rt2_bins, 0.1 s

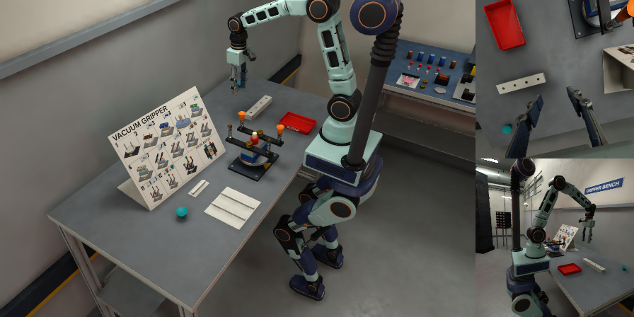R 497 10 1036, 0 0 -100, 0 100 0, 60. Base. Camera -275 1211 1857, 41 -63 -65, -84 -54 0

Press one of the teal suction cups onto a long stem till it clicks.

0 138 112 124 128 128 128 144 128 128 128
